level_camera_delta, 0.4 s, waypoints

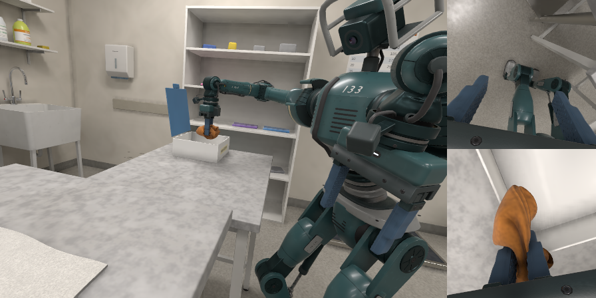R -52 186 1000, -1 100 -1, 38 1 92, 13. L 199 161 290, -8 98 16, -37 -18 91, 80. Base. Camera 1177, 2 25 97, 100 -9 0

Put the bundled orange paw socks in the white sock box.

R501508583501484499498 L500500500 B500500500
